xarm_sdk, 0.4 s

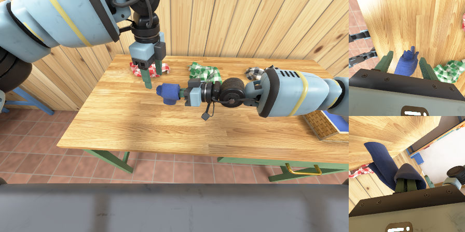R 522 17 945, 29 92 -28, -88 37 29, 4. L 540 71 999, 0 0 -100, 93 -36 0, 70. Base. Head 0 55. Camera 202 0 1252, 57 0 -82, 0 -100 0
right.set_servo_cartesian([522.5, 17.0, 945.4, 133.9, 66.4, -156.1])
right.set_gripper_position(34)
left.set_servo_cartesian([539.7, 70.7, 998.9, -179.8, 0.0, 69.1])
left.set_gripper_position(542)
base.move(0.0, 0.0, 0.0)
head.move(0.1, 55.0)

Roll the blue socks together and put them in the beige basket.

right.set_servo_cartesian([522.3, 17.7, 945.6, 228.7, 65.2, -56.6])
right.set_gripper_position(15)
left.set_servo_cartesian([539.8, 70.6, 998.8, -179.9, 0.0, 69.1])
base.move(0.0, -0.1, 0.0)
